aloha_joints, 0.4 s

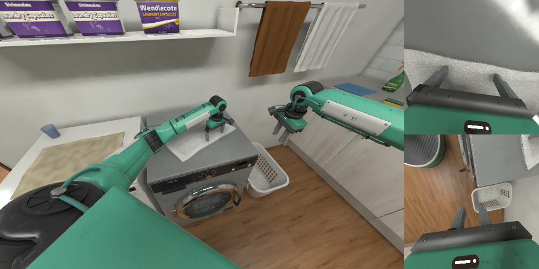R joints 96 21 -93 79 -86 85 -76, 678 -53 1017, 6 6 -100, 71 70 9, 31. L joints 58 30 -49 76 57 -104 99, 697 256 874, -1 0 -100, -92 39 1, 110. Torso joints 628. Head 28 42. Camera 131 40 1426, 65 35 -67, 47 -88 0
[1.014, 0.515, -0.862, 1.321, 0.993, -1.813, 1.737, 1.00, 1.673, 0.360, -1.627, 1.386, -1.498, 1.480, -1.320, 0.28, 0.628, 0.489, 0.734]

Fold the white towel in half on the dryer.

[1.002, 0.512, -0.865, 1.312, 0.983, -1.795, 1.730, 1.00, 1.673, 0.359, -1.627, 1.384, -1.498, 1.480, -1.322, 0.28, 0.628, 0.489, 0.735]
